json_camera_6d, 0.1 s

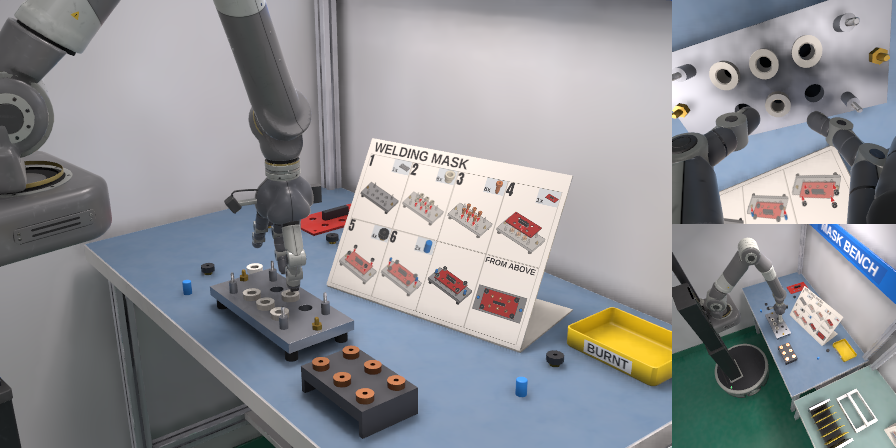R -85 81 1455, 3 93 37, -28 -34 90, 49, tips 0 -37 175, 30 122 159, 0 35 178, -30 120 161. Base. Camera 685, -3 -93 -36
{"arm": {"position": [-0.085, 0.081, 1.455], "rotation": [-0.958, 0.129, -0.255, -0.284, -0.343, 0.895], "gripper": 0.049, "thumb": [0.000, -0.037, 0.175], "index": [0.030, 0.122, 0.159], "middle": [0.000, 0.035, 0.178], "ring": [-0.030, 0.120, 0.161]}, "base": [0.000, 0.000, 0.000]}

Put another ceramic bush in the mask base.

{"arm": {"position": [-0.098, 0.054, 1.474], "rotation": [-1.000, 0.027, 0.000, -0.010, -0.361, 0.933], "gripper": 0.049, "thumb": [0.000, -0.037, 0.175], "index": [0.030, 0.125, 0.157], "middle": [0.000, 0.034, 0.178], "ring": [-0.030, 0.125, 0.157]}, "base": [0.000, 0.000, 0.000]}
